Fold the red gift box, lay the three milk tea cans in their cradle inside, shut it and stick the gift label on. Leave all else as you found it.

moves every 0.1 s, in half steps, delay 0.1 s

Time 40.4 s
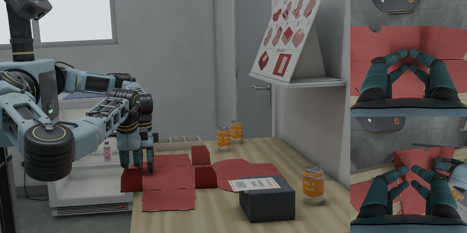C511 R465591539502589546500454589004t519493629i519513631m481513631r481493629e433556445 L470609577500600503502497600002t519509630i519491629m481492629r481508629e448546649

R501538539515500499500t500492503r500489504
R501544530511500499500t500490504r500487505
R502546523t500488504r500485505
R500538520504502500500r500497501
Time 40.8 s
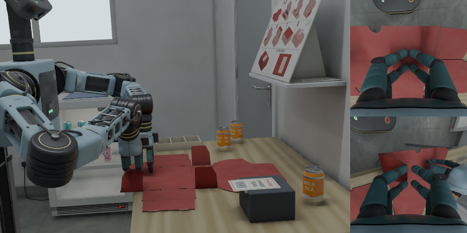C511 R465597545502585553500447585011t519486632i519513631m481513631r481485632e433561447 L470609577500600503502497600002t519509630i519491629m481492629r481508629e448546649

R500532518t500501500r500501499
R498528514t500503499r500503499
R500520509t500503499r500503499
Rr500503499
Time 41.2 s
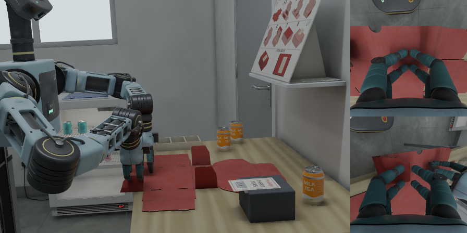C511 R465602548502584554501446584012t519486631i519513631m481513631r481485632e433563449 L470609577500600503502497600002t519509630i519491629m481492629r481508630e448546649

hold
R499490498
R497466495497500499500
R497444484493500499500t500501500
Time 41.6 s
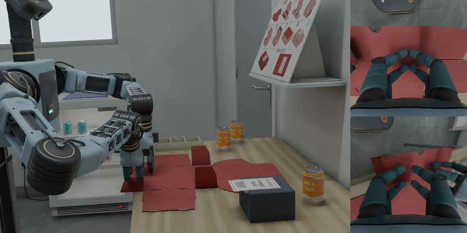C511 R465602548502584554501446584011t519486631i519513631m481513631r481487631e433563448 L470609577500600503502497600002t519509630i519491629m481492629r481508630e448546649

R499432470487500502500
R498426459483498501500
R498418459483498501500
R498428468485498501500
